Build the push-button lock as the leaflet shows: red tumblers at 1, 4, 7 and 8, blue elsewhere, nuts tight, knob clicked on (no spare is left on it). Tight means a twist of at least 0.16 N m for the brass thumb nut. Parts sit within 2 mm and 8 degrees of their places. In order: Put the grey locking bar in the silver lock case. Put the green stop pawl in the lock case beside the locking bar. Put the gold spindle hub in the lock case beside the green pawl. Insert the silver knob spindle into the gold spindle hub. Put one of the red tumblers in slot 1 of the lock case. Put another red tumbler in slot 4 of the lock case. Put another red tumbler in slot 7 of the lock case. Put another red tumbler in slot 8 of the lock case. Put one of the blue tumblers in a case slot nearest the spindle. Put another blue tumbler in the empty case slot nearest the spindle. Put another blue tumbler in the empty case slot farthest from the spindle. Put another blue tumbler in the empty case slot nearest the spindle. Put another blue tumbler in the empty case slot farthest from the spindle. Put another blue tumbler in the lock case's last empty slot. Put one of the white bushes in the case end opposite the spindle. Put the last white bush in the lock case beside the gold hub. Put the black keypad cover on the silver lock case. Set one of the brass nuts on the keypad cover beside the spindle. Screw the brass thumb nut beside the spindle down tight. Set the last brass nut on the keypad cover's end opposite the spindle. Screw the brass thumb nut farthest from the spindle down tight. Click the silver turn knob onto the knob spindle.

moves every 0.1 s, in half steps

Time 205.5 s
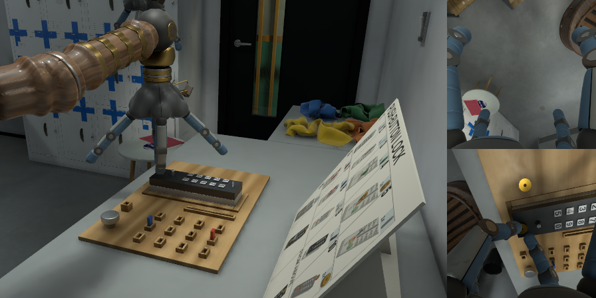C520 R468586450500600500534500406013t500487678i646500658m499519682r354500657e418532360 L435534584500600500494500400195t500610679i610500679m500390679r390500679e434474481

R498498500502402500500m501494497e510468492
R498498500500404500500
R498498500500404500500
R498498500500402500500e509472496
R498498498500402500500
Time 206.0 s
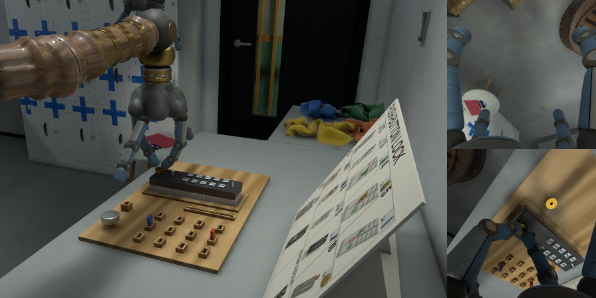C520 R468586450500600500596500472007t500487678i646500658m500513679r354500657e421524357 L435534584500600500494500400195t500610679i610500679m500390679r390500679e434474481

R498498498500404500500e509472498
R498500500500404502500
R498498500500404500500e506476499
R496498499502404500500
R498496498500406500500e506478499
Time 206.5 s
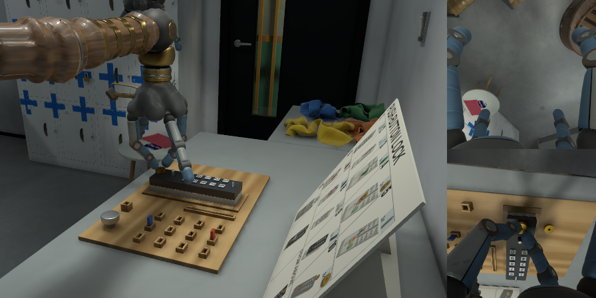C520 R468585450500600500580500560007t500487678i646500658m500513679r354500657e422517356 L435534584500600500494500400195t500610679i610500679m500390679r390500679e434474481

R498500500500408500500
R498498502500408500500e506482503
R498498500500408500500
R498498498500408500500e506482503
R498498498500408500500
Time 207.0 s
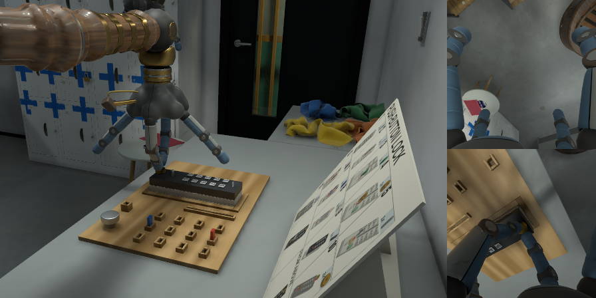C520 R468586450500600500504500600007t500487678i646500658m500513679r354500657e423512355 L435534584500600500494500400195t500610679i610500679m500390679r390500679e434474481

R498498500500408500500e504480501
R496500499500408500500
R498498500500408500500
R498498500500408500500e504486503
R498498500500408500500
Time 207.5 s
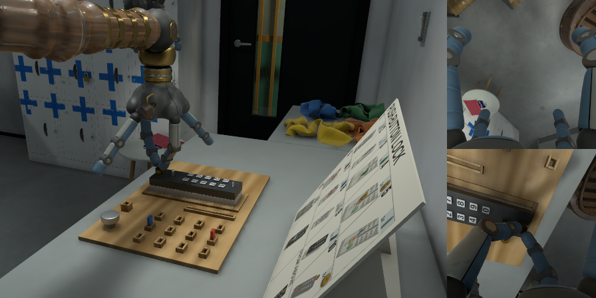C520 R468586450500600500425500566007t500487678i646500658m500513679r354500657e424507355 L435534584500600500494500400195t500610679i610500679m500390679r390500679e434474481

R498498500500408500500
R498498500502408500500e503490505
R498498498502406500500
R498498498500406498500e502486500
R498500500500408498500
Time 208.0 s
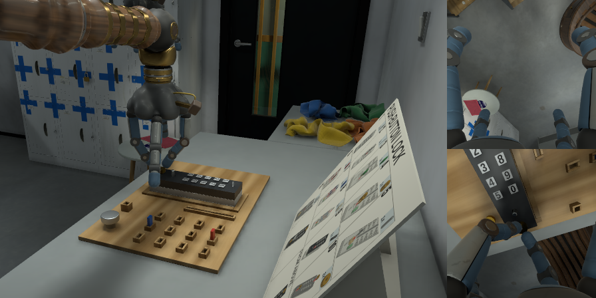C520 R468586450500600500402500483007t500487678i646500658m500513679r354500657e425503355 L435534584500600500494500400195t500610679i610500679m500390679r390500679e434474481

R498498500500408500500
R498498500500412500500e502494502
R498498500500424500500
R496498499500444500500
R496498499500472500500
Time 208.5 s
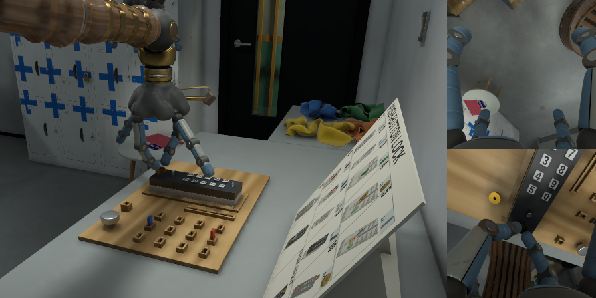C520 R468586450500600500440500420007t500487678i646500658m500513679r354500657e425501356 L435534584500600500494500400195t500610679i610500679m500390679r390500679e434474481

hold
hold
R500508498
R500514498500506500500
R498510498500528500500e500506502
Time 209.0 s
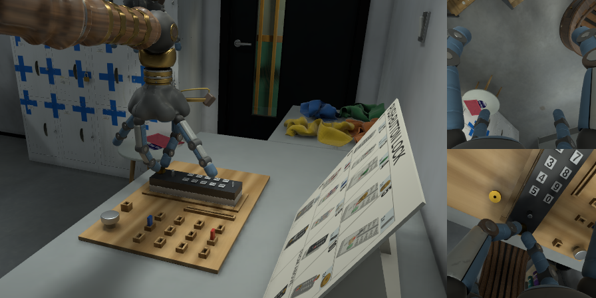C520 R468586450500600499441499419006t500487678i646500658m500513679r354500657e425502356 L435534584500600500494500400195t500610679i610500679m500390679r390500679e434474481

R498508500500554498500e500508502
R498508500500574500500t500500501e498514500
R498508500502588500500t500500501e499520504
R500508500500594500500e498520502
R498510500500594500500e498520502
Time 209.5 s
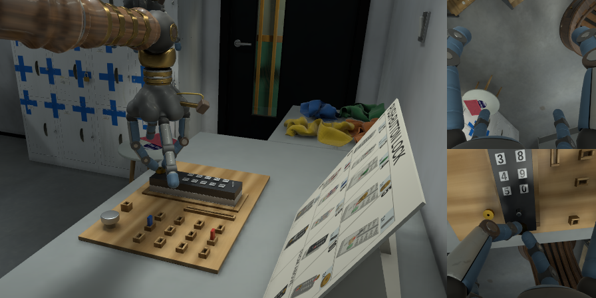C520 R468586450500600500403500476006t500488679i646500658m501513679r354500657e425504355 L435534584500600500494500400195t500610679i610500679m500390679r390500679e434474481

R498510500500594500500e498520502
R498510500500594500500e498520502
R498510500500594500500m498499500e499522506
R498510498500594500500t500499501e497524504
R498510498500596500500e497524504
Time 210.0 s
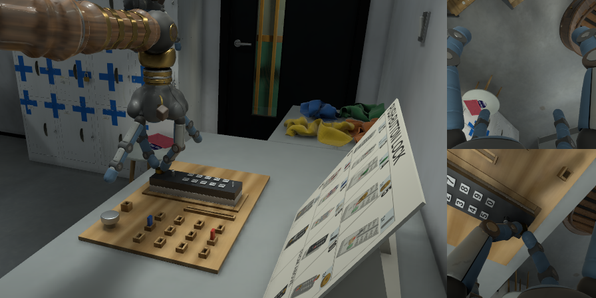C520 R468586450500600500420500560006t500488679i646500658m501513679r354500657e424508355 L435534584500600500494500400195t500610679i610500679m500390679r390500679e434474481

R500510500500596500500m497499500e497522504
R500510500500594500500t500498501
R498510500500594500500m496499500
R498510498500594500500e497526506
R500510498500594500500t500498501m495499500e497522506
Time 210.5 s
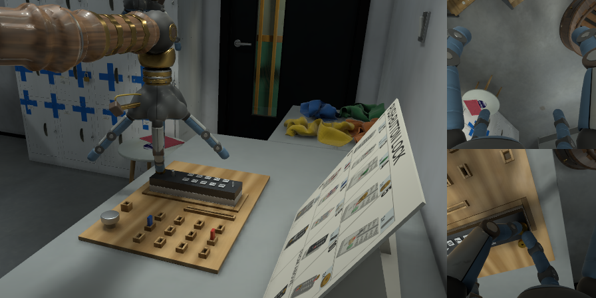C520 R468586450500600500497500600006t500488679i646500658m501513679r354500657e423513355 L435534584500600500494500400195t500610679i610500679m500390679r390500679e434475481

R500510498500594500500e497526507
R498510498500594500500e495528505
R498510498500594500500t500498501m495499500e495528505
R500510498500596500500e495528507
R498510498500598500500e495530507
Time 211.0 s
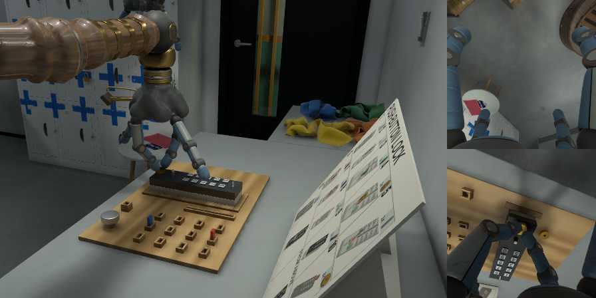C520 R468586450500600500576500565006t500487679i646500658m500512679r354500657e422518356 L435534584500600500494500400195t500610679i610500679m500390679r390500679e434474481

R499510496500600500500m495500500e493532507
R499510496500600500500e493532507
R498510498500600500500e492532509
R498510498498598500500e492534511
R496510497500598500500e490538510
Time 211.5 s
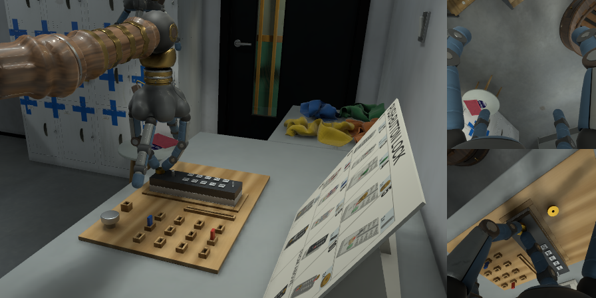C520 R468586450500600500597500477005t500487679i646500658m499512679r354500657e420526358 L435534584500600500494500400195t500610679i610500679m500390679r390500679e434474481

R497510495500600500500e490536508
R496510497500600500500m498501500e490534510
R496510497498598500500e490534512
R496510497498598500500e489536514
R496510499500594500500e489536516
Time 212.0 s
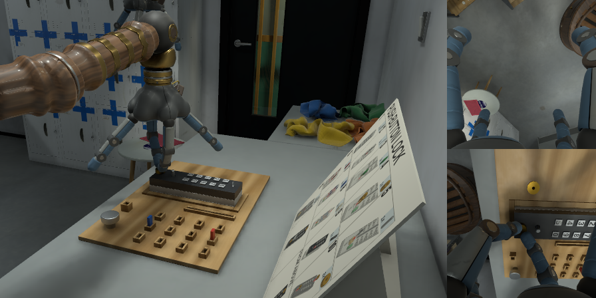C520 R468587450500600500539500408006t500488679i646500658m499513679r354500657e418534360 L435534584500600500494500400195t500610679i610500679m500390679r390500679e434474481

R496510499500582500500m499501501e489532514
R496506499500562500500e494524513
R496500499498532500500
R496494499498502500500
R498494500500470500500t500498501
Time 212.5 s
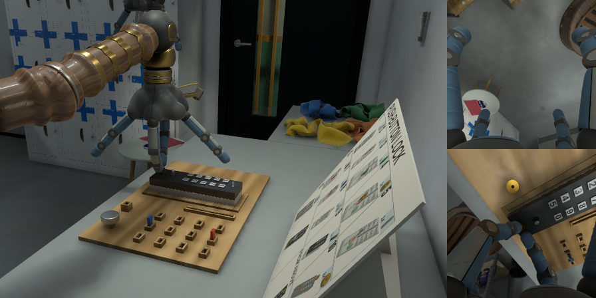C520 R468586450500600500496500400007t500486679i646500658m498513679r354500657e416538362 L436534584500600500494500400195t500610679i610500679m500390679r390500679e434475481

R498496500500442500500t500499500m501500500
R498496498500422500500t500501499m502499499e510472492
R498496500500410500500e512464488
R498498500500404500500m501500500
R498498500502404500500e510470492
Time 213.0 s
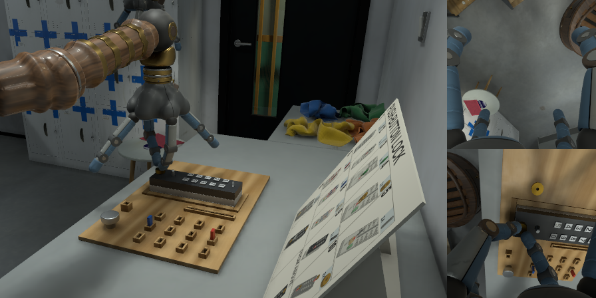C520 R468586450500600499565499424006t500487679i646500658m500512679r354500657e419531359 L435534584500600500494500400195t500610679i610500679m500390679r390500679e434475481

R498498498502406500500
R496498497500406500500e509470496
R498498500500404500500
R498498500500404500500e509472498
R498500500500406500500
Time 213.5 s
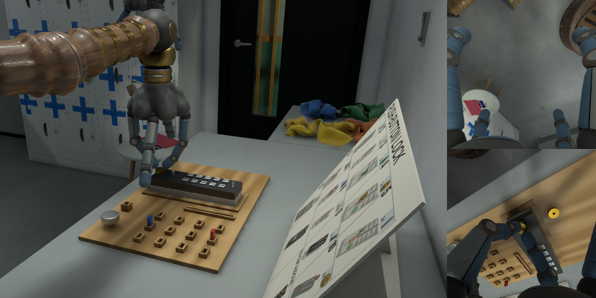C520 R468586450500600500600500505007t500487679i646500658m500513679r354500657e421523357 L435534584500600500494500400195t500610679i610500679m500390679r390500679e434474481

R498498498500406500500
R498498498500404500500e506478499
R498498500500404500500
R498498500500406500500e508476501
R498498500500406500500
